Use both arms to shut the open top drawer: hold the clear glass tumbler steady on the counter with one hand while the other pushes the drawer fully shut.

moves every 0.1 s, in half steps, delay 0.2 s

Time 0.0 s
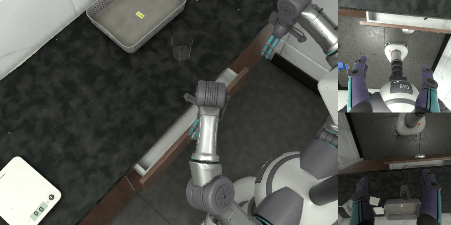C567 R573708394500600500434500425083t500450596i508549597m492549597e609688359 L523719338500600500566500575083t500550596i508451597m492451597e523698287

hold
Rt500498499i500502499m500502499
Rt500491495i500509495m500509495
Rt500483489i500517489m500517489
Rt500480485i500521485m500521485
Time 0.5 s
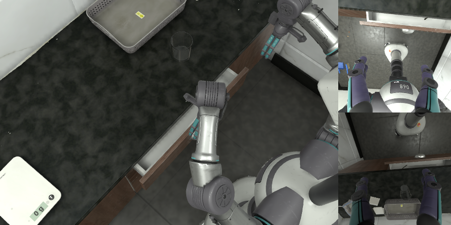C567 R573708394500600500434500425083t500445594i508554595m492554595e609688359 L523719338500600500566500575083t500550596i508451597m492451597e523698287

Rt500485487i500517487m500517487
hold
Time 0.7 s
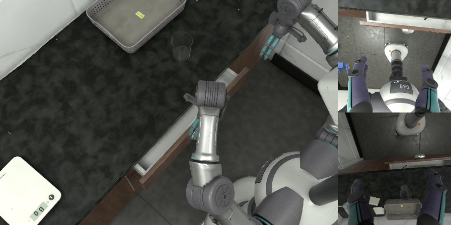C567 R573708394500600500434500425083t500435587i508564588m492564588e609688359 L523719338500600500566500575083t500550596i508451597m492451597e523698287

hold
hold
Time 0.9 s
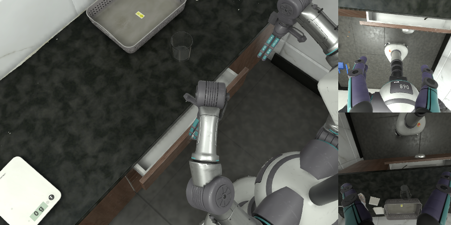C567 R573708394500600500434500425083t500428580i508572581m492572581e609688359 L523719338500600500566500575083t500550596i508451597m492451597e523698287

R498500500i500501499m500501499 L500502498
R491510503503500505500t500503503i500498502m500498502 L495512491501506506500t500496500i500504500m500504500
R481520507509500509500t500504504i500496503m500496503 L491526482500512512500t500495500i500505500m500505500
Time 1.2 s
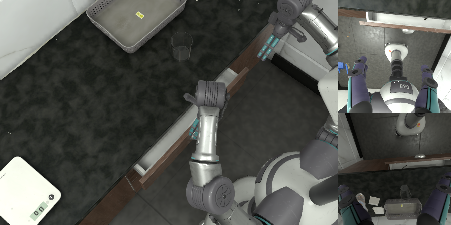C567 R573708394500600500434500425083t500427579i508572581m492572581e609688359 L523719338500600500566500575083t500550596i508451597m492451597e523698287

R468530513514500516500t500504504 L484544473501516518500t500495500i500505500m500505500
R459538518519500521500t500503503i500499501m500499501 L479558468503520523500t500496500i500504500m500504500
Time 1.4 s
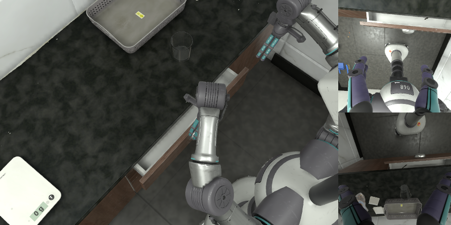C567 R571710395497600503434500425083t500430581i508570583m492570583e610687358 L522722336495600500569503572081t500547596i508454597m492454597e521698284

R455542517521500521500t500513509i500492506m500492506 L477566466502524525500t500496500i500504500m500504500
R455544517521500523500t500500499i500501500m500501500 L479566466500526524500i500504500m500504500
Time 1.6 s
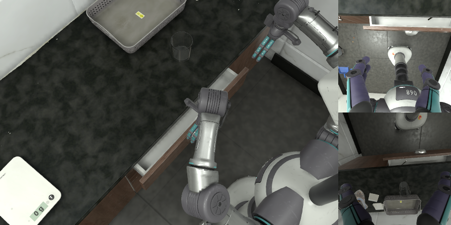C567 R568713397491599508434500425083t500431583i508567585m492567585e611687358 L520726334489599501572507569077t500545596i508456597m492456597e517699279

R454544519521500523500t500501501i500496503m500496503 L479568466500524524500t500497500i500504500m500504500
R456544521519500523500t500494496i500503497m500503497 L481570469502524527500t500497500i500504500m500504500
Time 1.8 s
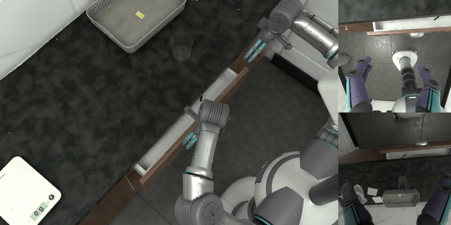C567 R562718399483597515434500425083t500437587i508565587m492565587e612687357 L517734330480598503578514562072t500542596i508459597m492459597e514701274

R454544521519502523500 L480570471502524527500i500504500m500504500
R454544519521502521500t500498498 L480568473502524525500t500497500i500504500m500504500
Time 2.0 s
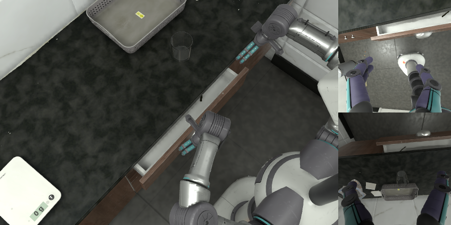C567 R556724402473593524434500425083t500434585i508565587m492565587e612687358 L514743326469595507582523553067t500540596i508462597m492462597e512703270

R454546519521500521500 L479568477502524525500t500497500i500504500m500504500
R454546519521500523500 L479570477500524524500t500497500i500504500m500504500
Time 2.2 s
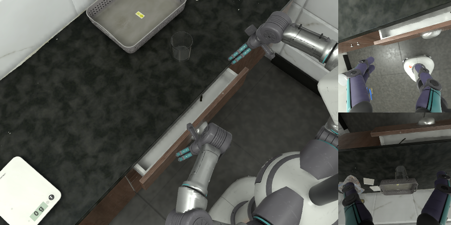C567 R551729404465589531433500425083t500432584i508567585m492567585e611687358 L512751323461591511584530545063t500539596i508464597m492464597e510705267

R454546521521500523500 L481572479500524526500t500497500i500504500m500504500
R454544521521500523500 L481574479502524527500t500497500i500504500m500504500
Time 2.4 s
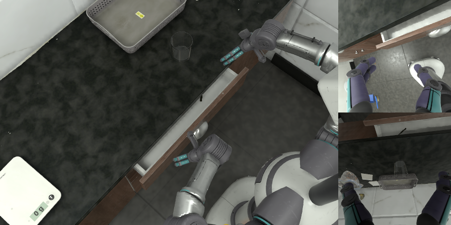C567 R547733406460584536434500425083t500432584i508567585m492567585e608688358 L510756321455588514584536540060t500537596i508466597m492466597e508708265

R454544521519500523500 L481574481502524525500t500497500i500505500m500505500
R456546521519500521500 L480572483502524525500t500497500i500505500m500505500e476548500
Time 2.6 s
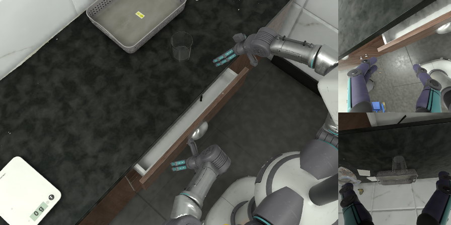C567 R541739409451576544433500425083t500432583i508567585m492567585e604689359 L507766319447582520583547530055t500535596i508468597m492468597e506711264

R456548521521500521500 L480572485502526525500t500496500i500505500m500505500
R458546522521500523500 L480574487502524527500t500496500i500505500m500505500
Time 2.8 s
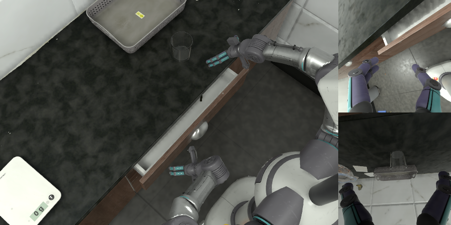C567 R537743410447570547433500425083t500432583i508567585m492567585e598691359 L506772317443579524582552525052t500534596i508471597m492471597e503716264

R458546522521500523500 L481576489502524527500t500496500i500505500m500505500
R460548522521500523500 L483576491502526527500t500497500i500505500m500505500
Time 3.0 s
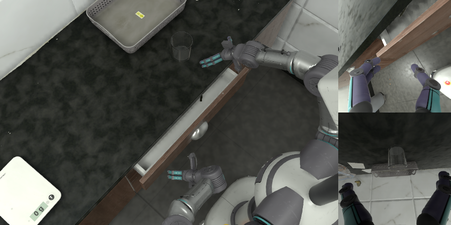C567 R532748413442562553433500426083t500432583i508567585m492567585e591694358 L503780315438573530579559518047t500532596i508473597m492473597e501722265

R466544521517500521500 L481574493502526527500t500496500i500505500m500505500
R473536518514500516500 L480574497504524525500t500496500i500505500m500505500
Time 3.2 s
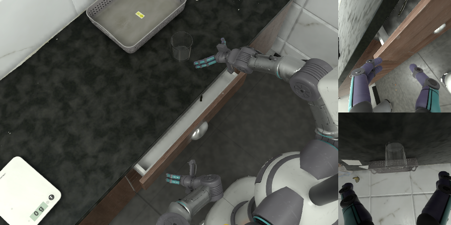C567 R528753415437553557433500426083t500432583i508567585m492567585e583699358 L501789314434566536574567511042t500529596i508476597m492476597e499728267

R480528513512500512500 L482574501504524525500t500495500i500505500m500505500
R487520508509500509500e482522499 L481572505502524525500t500495500i500505500m500505500e499566520
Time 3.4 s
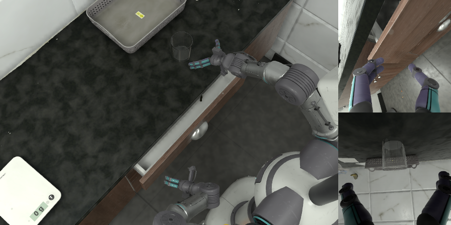C567 R524758418433544560433499426083t500432583i508567585m492567585e578704358 L499797314432560543568574505037t500527596i508479597m492479597e498735269

R493510505 L482564509501522522500t500495500i500506500m500506500
R500502502502500502500 L486554510501518520500t500494500i500506500m500506500
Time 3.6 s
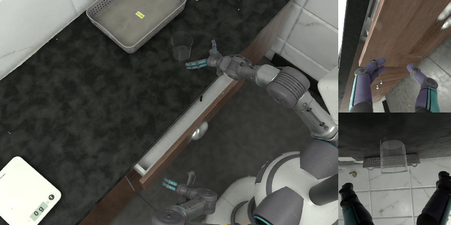C567 R522761419431538562433500425083t500432583i508567585m492567585e575708358 L496807314431551551559581499030t500524596i508482597m492482597e498742271

R502500500 L490540511502514514500t500494500i500506500m500506500
L492526511500510510500t500494500i500506500m500506500
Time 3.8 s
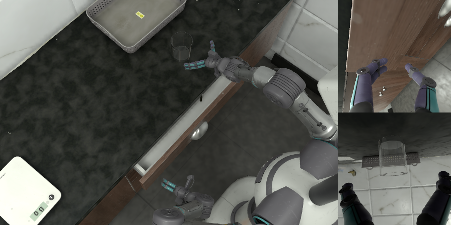C567 R521761419431537562433500425083t500432583i508567585m492567585e575708359 L495813316431546556552585495024t500521596i508486597m492486597e499748274

L495512507t500494500i500506500m500506500
Lt500494500i500506500m500506500
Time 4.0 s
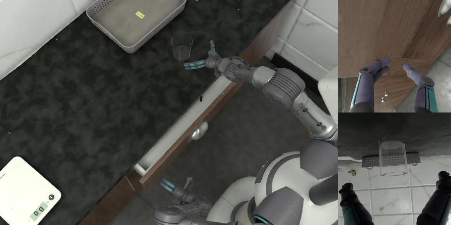C567 R521761419431537562433500425083t500432583i508567585m492567585e575708359 L494816317431543559549587493017t500517596i508489597m492489597e499750275

Lt500494500i500506500m500506500
Lt500494500i500506500m500506500
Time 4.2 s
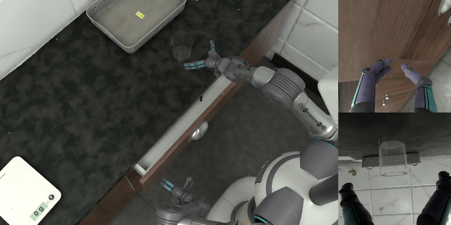C567 R521761419431537562433500425083t500432583i508567585m492567585e575708359 L494817317431542559548587493010t500514596i508492597m492492597e500751276

R498500502 Lt500494500
R488506512 Lt500494499
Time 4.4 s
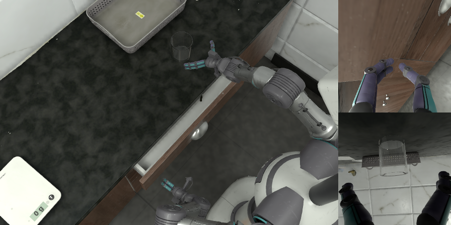C567 R521761419431537562433500425083t500432583i508567585m492567585e575708359 L494817317431543559548587493003t500510596i508496597m492496597e500751276

R478514525t500501500i500498501m500498501 L500500500502502500500t500494499
R468518534t500504503i500495504m500495504 Lt500494497i500505497m500505497
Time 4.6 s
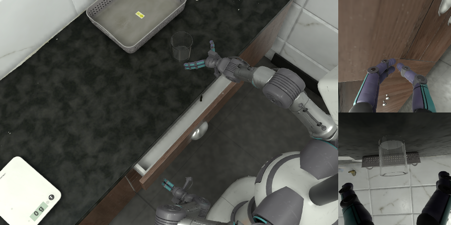C567 R521761420431537562433500425083t500432583i508567585m492567585e575710360 L494817317431543559548587493000t500507596i508497597m492497597e500751276

R464522537t500507506i500492506m500492506 L500500500500500500500t500483489i500515491m500515491
R466522535t500510508i500490507m500490507 Lt500474476i500524482m500524482
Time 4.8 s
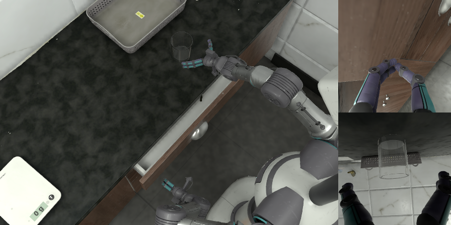C567 R517764424431537562433500425083t500433584i508565587m492565587e574714363 L494817317432542560548588493000t500504596i508498597m492498597e500751276

R471518530t500511508i500495504m500495504 Lt500471468i500527476m500527476
R478512523t500504502i500494503m500494503 Lt500478475i500520481m500520481
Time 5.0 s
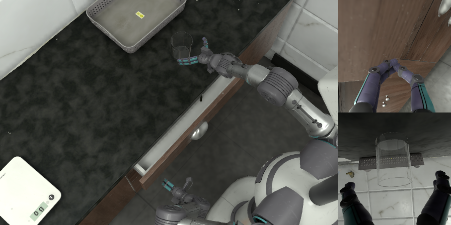C567 R514766427431537562433500425083t500436587i508561590m492561590e573720366 L494817317432542560548587493000t500500593i508502595m492502595e500751276

R483508516t500504502i500496502m500496502 Lt500491493i500509493m500509493
R493504507t500504502i500495502m500495502 Lt500514516i500489511m500489511
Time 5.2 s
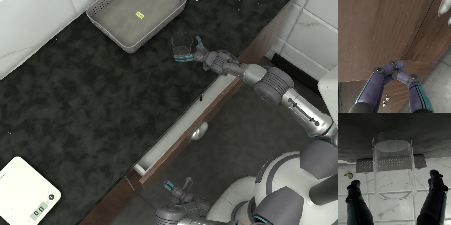C567 R510768431431537562433500425083t500444592i508557593m492557593e573724368 L494817317432542560548587493000t500481576i508518582m492518582e500751276

R498502502t500508504i500494503m500494503 Lt500522521i500480515m500480515
Rt500501500i500500501m500500501 Li500482511m500482511
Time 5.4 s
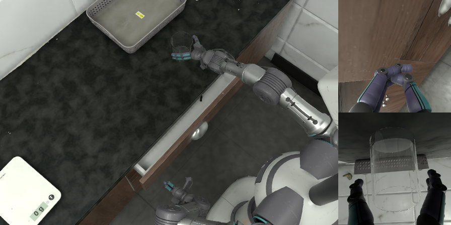C567 R509768432431537562433500426083t500445593i508554594m492554594e573727369 L494817317432542560548587493000t500481579i508517586m492517586e500751276

Rt500501501i500499501m500499501
Rt500506502i500494502m500494502
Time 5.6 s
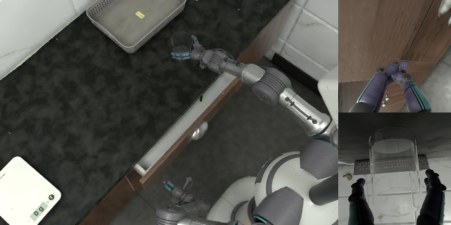C567 R509769432431537562433500426083t500449595i508552595m492552595e573727369 L494817317432542560548587493000t500484584i508510592m492510592e500751276

Rt500501501i500496502m500496502
Rt500503501i500495501m500495501
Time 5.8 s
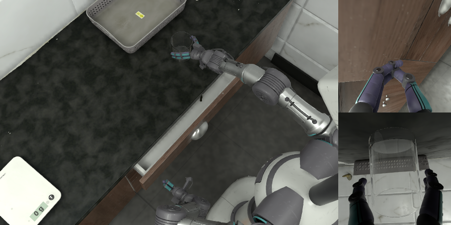C567 R509769432431537562433500426083t500448594i508552595m492552595e573727369 L494817317432542560548587493000t500491590i508505594m492505594e500751276

Rt500504500i500495500m500495500
Rt500506501
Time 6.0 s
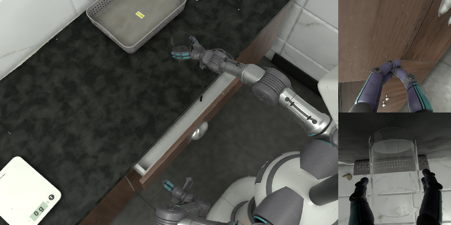C567 R509769432431537562433500425083t500451596i508547597m492547597e573727369 L494817317432542560548587493000t500493592i508504594m492504594e500751276

Rt500505500i500496499m500496499
Rt500504500i500496500m500496500
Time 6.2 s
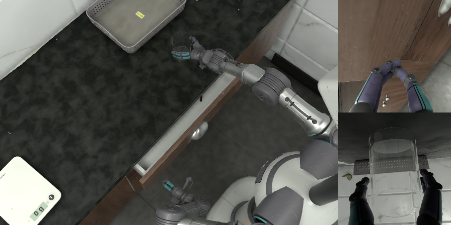C567 R509769432431537562433500425078t500454596i508544597m492544597e573727369 L494817317432542560548587493000t500493592i508504594m492504594e500751276

Rt500503500i500495500m500497500
Rt500503500i500495500m500500501
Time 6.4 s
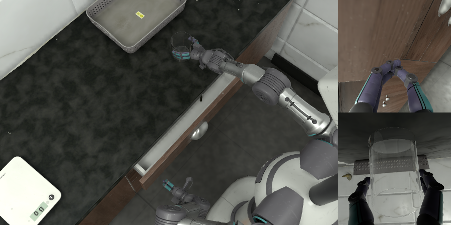C567 R509769432431537562433500425073t500457596i508541596m492543597e573727369 L494817317432542560548587493000t500494592i508504594m492504594e500751276

Rt500502501i500497501m500496501
Rt500509502i500493502m500490502
Rt500515502i500488502m500486501
Ri500487501
Rt500515501i500487501m500487501
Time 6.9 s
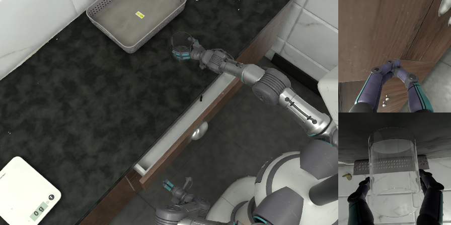C567 R509769432431537562433500425071t500458597i508540597m492541597e573727369 L494817317432542560548587493000t500494592i508504594m492504594e500751276

hold
Rt500516501
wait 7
L491498507
L479498517
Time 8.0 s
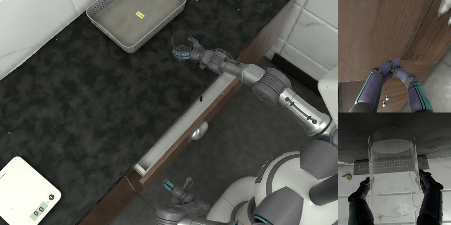C567 R509769432431537562433500425070t500459597i508540597m492541597e573727369 L494817317432542560548587493000t500494592i508504594m492504594e500751276

L472500526
L467500531
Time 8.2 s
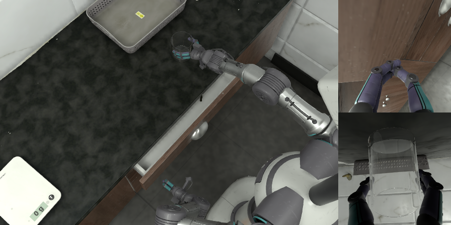C567 R509769432431537562433500425070t500459597i508540597m492541597e573727369 L491817319432542560548588493000t500494592i508504594m492504594e500750276

L460500534
L451498541
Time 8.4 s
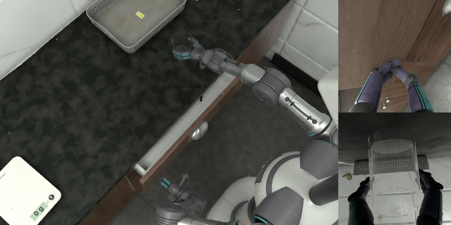C567 R509769432431537562433500425070t500459597i508540597m492541597e573727369 L489817321432542560548588493000t500494592i508504594m492504594e500750278

L448498545
R500498500 L448498545
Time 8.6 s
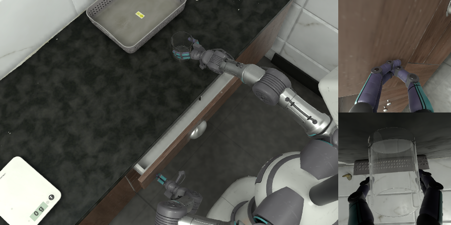C567 R509769432431537562433500425071t500459597i508540597m492541597e573727369 L485817325432542560548587493000t500494591i508504594m492504594e500749279

L451498543
L451498541
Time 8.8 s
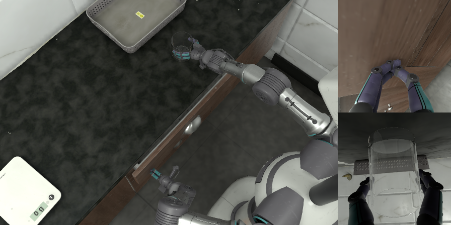C567 R509769432431537562433500425071t500459597i508540597m492541597e573727369 L479817330432542560548587493000t500494592i508504594m492504594e501749281

L456498538
L463498533
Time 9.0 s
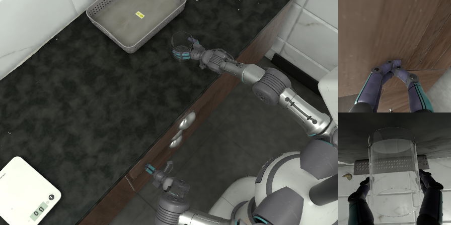C567 R509769432431537562433500425071t500459597i508540597m492541597e573727369 L473817335432542560548587493000t500494592i508504594m492504594e502750284

L472500524
L479500519
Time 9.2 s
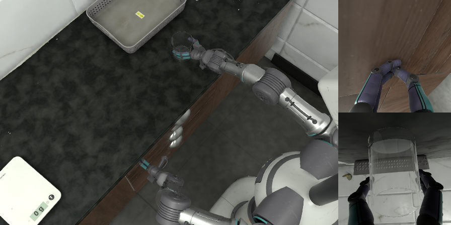C567 R509769432431537562433500425071t500459597i508540597m492541597e573727369 L470817338432542560548588493000t500494592i508504594m492504594e503751286

L486500514
L491500509
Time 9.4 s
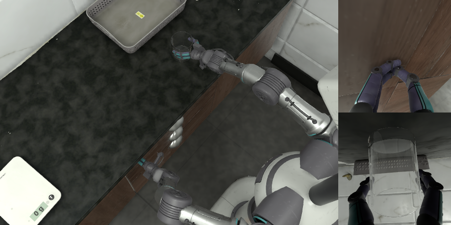C567 R509769432431537562433500425071t500459597i508540597m492541597e573727369 L467817341432542560548588493000t500494592i508504594m492504594e503751287

hold
L493498505
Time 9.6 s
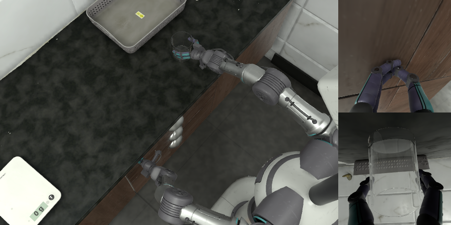C567 R509769432431537562433500425071t500459597i508540597m492541597e573727369 L466817341432542560548587493000t500494591i508504594m492504594e504752287

hold
hold
hold
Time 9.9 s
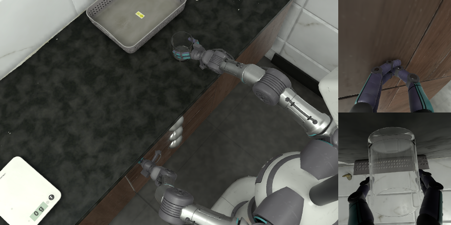C567 R509769432431537562433500425071t500459597i508540597m492541597e573727369 L466817342432542560548587493000t500494591i508504594m492504594e504752287

hold
hold
hold
hold
hold
hold
hold
hold
hold
hold
hold
hold
Rt500515501i500488501m500486501
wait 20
Rt500512501i500491501m500489501 L500498500
Rt500504501i500496501m500496501 L507496493
Rt500499500i500501500m500501500 L521496483
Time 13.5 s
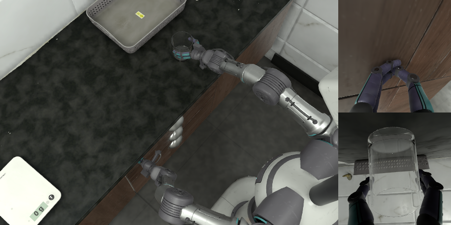C567 R509769432431537562433500425071t500458596i508540597m492541597e573727369 L466817341432542560548587493000t500495592i508504594m492504594e503752287

L531496472e489490480
Ri500501500m500501500 L533496471e489490478
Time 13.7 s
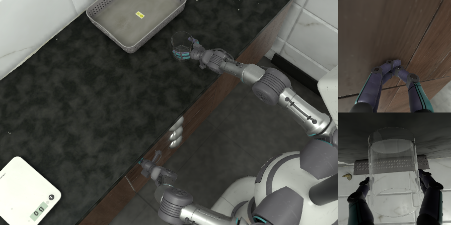C567 R509769432431537562433500425073t500457596i508541597m492542597e573727369 L468816340432542560548588493000t500495592i508504594m492504594e503751286

R502498498t500499500i500501500m500501500 L535496471e491490478
R512492490t500498500i500503500m500503500 L535494471e493490483
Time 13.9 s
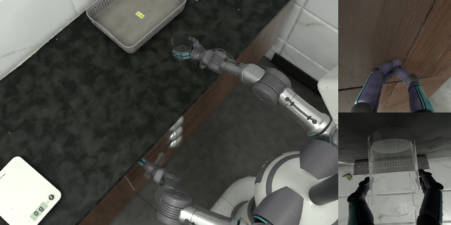C567 R509769432431537562433500425074t500456596i508541597m492542597e573727369 L471816337432542560548587493000t500495592i508504594m492504594e502750284

R524486477t500494500i500506500m500506500 L533496471
R545476460t500492498i500509498m500509498 L533496471
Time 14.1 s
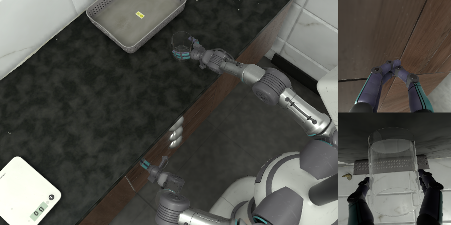C567 R510768431431537562433500425075t500456596i508542597m492543597e573725368 L474816334432542560548587493000t500495592i508504594m492504594e501748282

R561466447t500490496i500511496m500510496 L533494471
R568462438t500490494i500512494m500510494 L533494469
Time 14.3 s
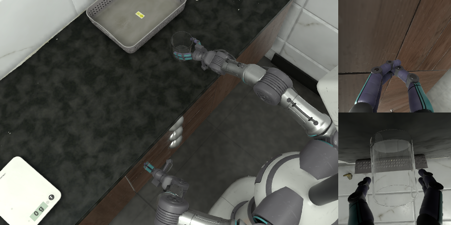C567 R513766428431537562433500425083t500452596i508546597m492547597e573718365 L478815331432542560548587493000t500495592i508504594m492504594e500748280

R566466439t500489493i500512493m500511493 L533496471
R554472450 L528498478
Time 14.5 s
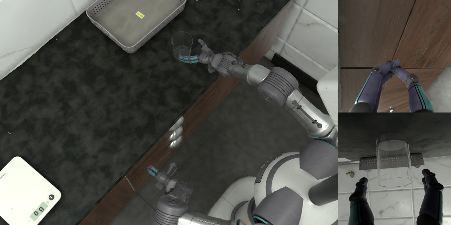C567 R522761420431537562433500425083t500445593i508554594m492554594e575709359 L482815327432542560548588493000t500495592i508504594m492504594e500747279

R538480465e520460477 L519498485
R519490481 L509498491
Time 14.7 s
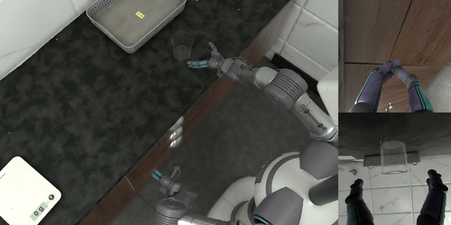C567 R527759416431537562433500425083t500440590i508559591m492559590e578703354 L485814325432542560548587493000t500495592i508504594m492504594e499747278

R507498495
hold
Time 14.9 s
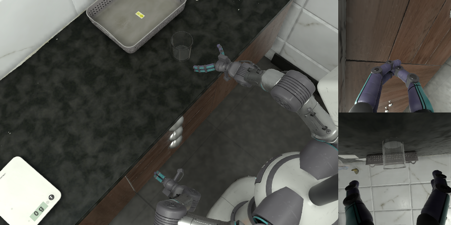C567 R530757412431537562433500425083t500437588i508562589m492562589e579700353 L486814324432542560548587493000t500495592i508504594m492504594e499747277

hold
hold
